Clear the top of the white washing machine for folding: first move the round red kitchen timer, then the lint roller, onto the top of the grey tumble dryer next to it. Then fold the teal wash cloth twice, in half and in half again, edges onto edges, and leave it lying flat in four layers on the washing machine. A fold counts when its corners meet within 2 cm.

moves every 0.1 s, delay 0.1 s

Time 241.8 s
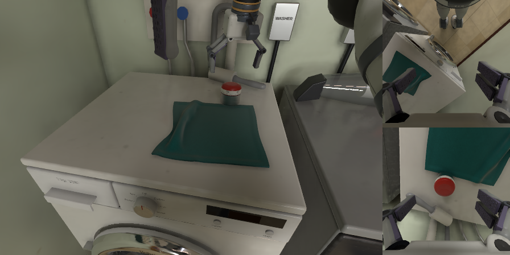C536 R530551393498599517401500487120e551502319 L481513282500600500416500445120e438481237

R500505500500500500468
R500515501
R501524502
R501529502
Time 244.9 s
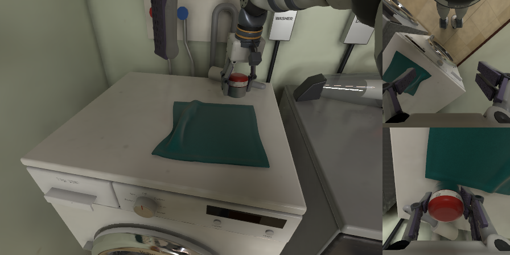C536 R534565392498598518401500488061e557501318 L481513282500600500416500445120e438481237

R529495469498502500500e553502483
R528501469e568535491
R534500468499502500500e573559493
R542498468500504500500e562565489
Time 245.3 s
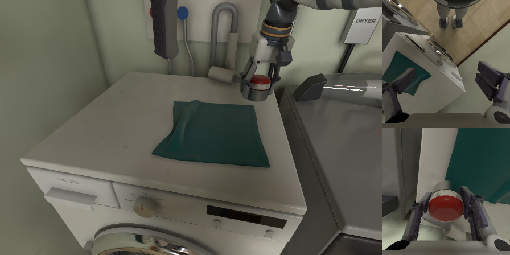C536 R547561377499598518400500490061e580502310 L481513282500600500416500445120e438481237

R547498468500505500500e548560484
R548501470499505499500
R550501475498504499500
R552501479498504499500
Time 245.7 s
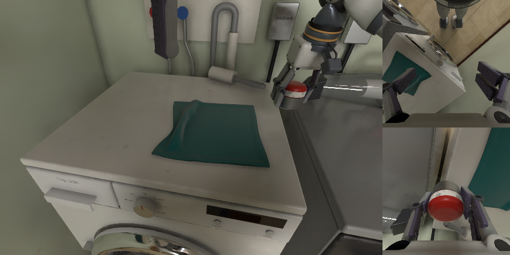C536 R566560365499598519400499496061e602527304 L481513282500600500416500445120e438481237

R554501484498505499500
R554503488499505499500e513520483 Le500500501
R550507490499504498500e512513483
R544512491499503498500e511510483
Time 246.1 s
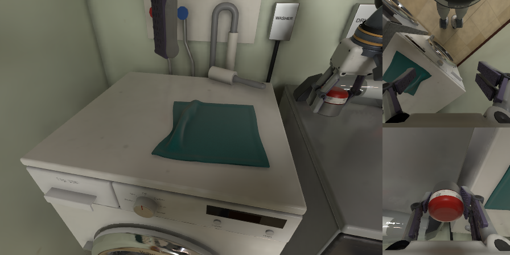C536 R588561359499598518400498502061e608540297 L481513282500600500416500445120e438481237

R530518494e509510484
R519523496500502499500e508508485
R510523497e507506486
R506519498
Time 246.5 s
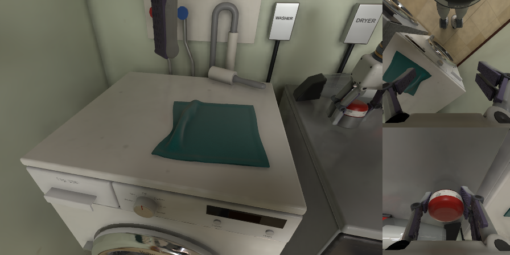C536 R599569357501599517400500505061e612544290 L481513282500600500416500445120e438481237

R503511498
hold
hold
hold
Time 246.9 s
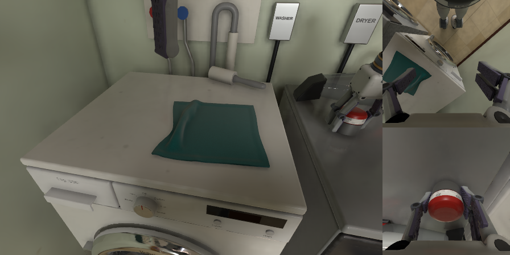C536 R600573356501598518400500505061e614546287 L481513282500600500416500445120e438481237

R500501500500500500525
hold
hold
hold
hold
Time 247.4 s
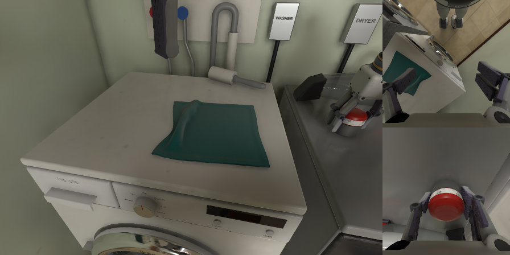C536 R600573356501598518400500505070e614546287 L481513282500600500416500445120e438481237

hold
R500496500
R500483499
R499472498
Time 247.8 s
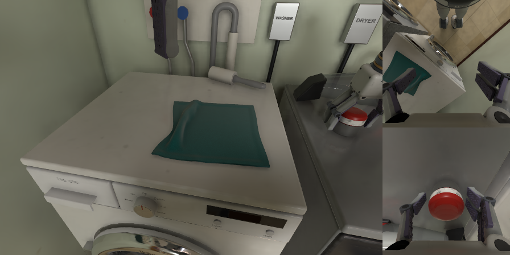C536 R600572356501598518400500505086e614546287 L481513282500600500416500445120e438481237

R498468499500499500500
R498471499e497486509
R498472500500499500500e498481505 Le499499499
R494474501502497500500e499479503 Le500500499
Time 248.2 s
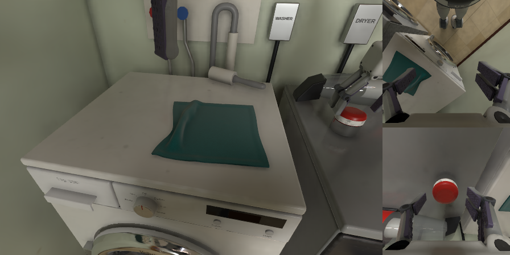C536 R599560356500598518400499504086e612542291 L481513282500600500416500445120e437482237

R482479507504491501500e496486505
R472482513508486503500e496493508
R469488516509483504500
R470493517509483503500
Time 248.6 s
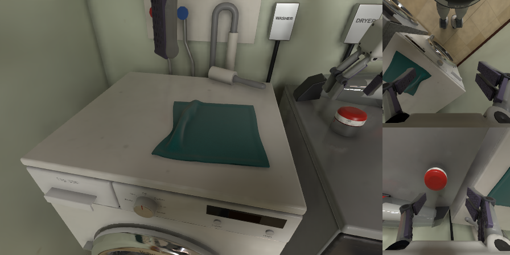C536 R591551359495597525401497489086e611536292 L481513282500600500416500445120e438481237

R470495521509483503500
R471495527510483504500
R473495533510483504500
R475494538510483504500
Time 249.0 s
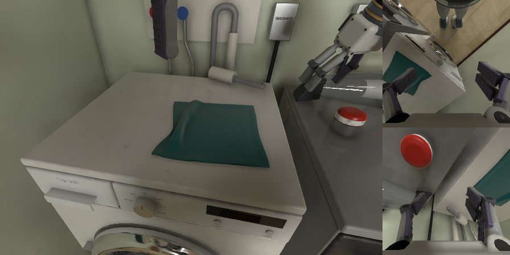C536 R579549368483593534406496465086e609535296 L481513282500600500416500445120e438481237

R477494544510483504500
R478495548510484504500
R477498550510485503500
R476502551510487502497
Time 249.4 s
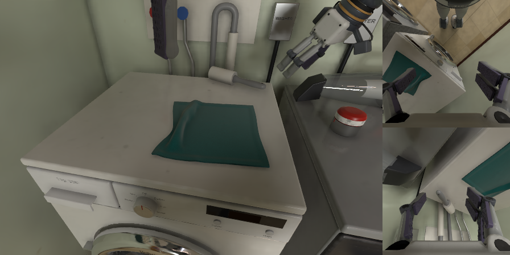C536 R570547386469587539418496443086e601532306 L481513282500600500416500445120e438481237

R475508548508490502500
R476512542506494501500
R481513532
R487512521503500499500
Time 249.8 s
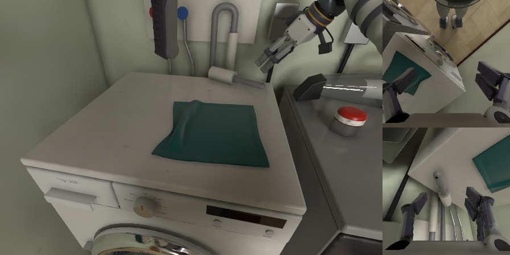C536 R560550403461583540426497432083e586528317 L481513282500600500416500445120e438481237

R494506511
hold
hold
hold
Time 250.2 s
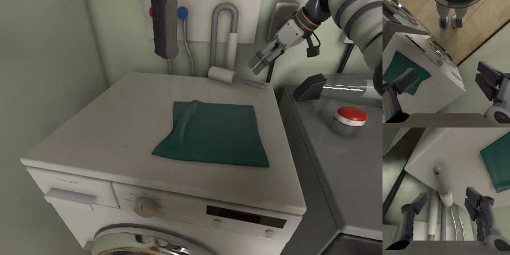C536 R557553408461582542427499432083e580528320 L481513282500600500416500445120e438481237

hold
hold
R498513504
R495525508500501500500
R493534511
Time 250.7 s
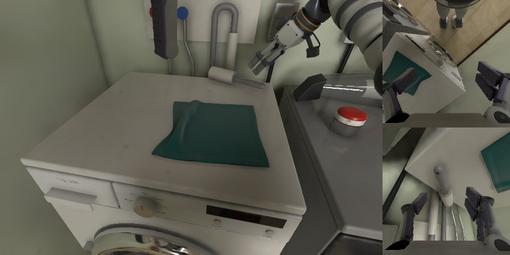C536 R557555409461582542426500432083e580528321 L481513282500600500416500445120e438481237

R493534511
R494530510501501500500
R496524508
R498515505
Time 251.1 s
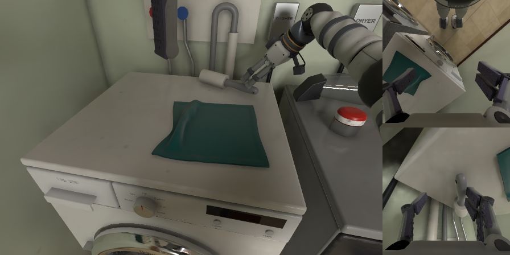C536 R554568413462582543426500433083e577533322 L481513282500600500416500445120e438481237

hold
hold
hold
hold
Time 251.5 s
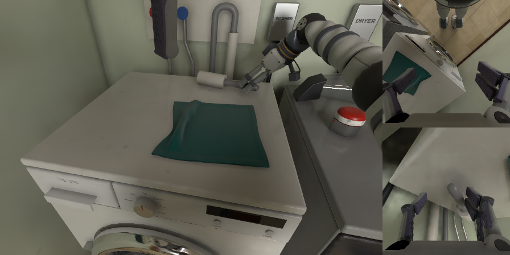C536 R553572414462582543425500434083e576535323 L481513282500600500416500445120e438481237

R493500496500495500493
R486500493500491500489
R484500492500489500500
R486500493499491500500
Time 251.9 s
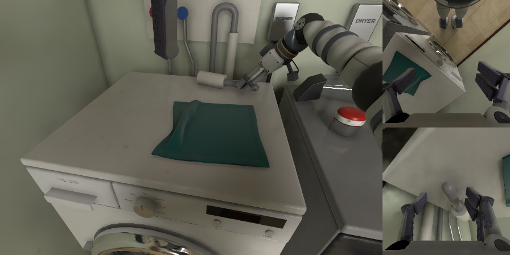C536 R550572413459582540431501428079e576535323 L481513282500600500416500445120e438481237

R491500496499494500500
hold
hold
hold
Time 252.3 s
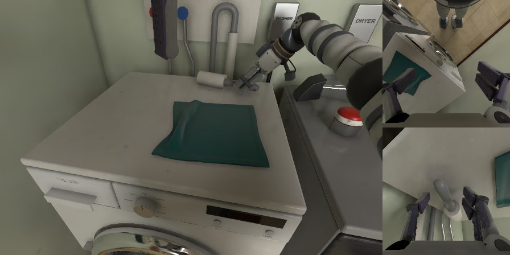C536 R547572411456582536436500423072e574534323 L481513282500600500416500445120e438481237

hold
hold
R500501500500500500460
R500501500500500500460
R500500500500500500460
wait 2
